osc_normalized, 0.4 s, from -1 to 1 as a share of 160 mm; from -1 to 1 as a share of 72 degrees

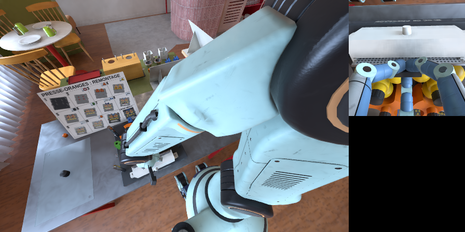R 186 234 936, 9 -3 -100, 51 86 2, 7, tips 0 -10 144, 7 1 143, -16 8 147. Base. Camera 38 183 1489, 49 -21 -85, -38 -92 0

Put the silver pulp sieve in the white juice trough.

[0.003, -0.003, -0.028, 0.000, 0.000, 0.000, 1.00, 0.000, -0.005, 0.006, 0.000, 0.000, 0.000, 0.000, 0.000, 0.000, 0.000, 0.000, 0.000]
